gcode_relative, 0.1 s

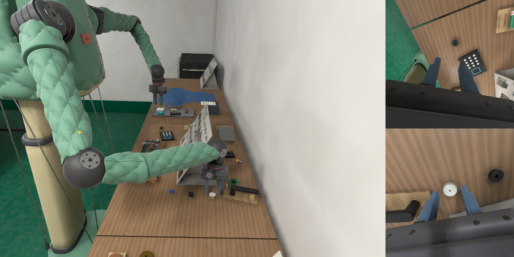R 716 -295 34, 0 0 -100, -99 11 0, 44. L 397 395 183, 0 0 -100, 85 -52 0, 36. Base. Camera 603 -1183 745, 1 91 -42, 100 0 3

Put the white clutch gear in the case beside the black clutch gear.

T1 G91 G1 X-0.4 Y0.2 Z-4.5
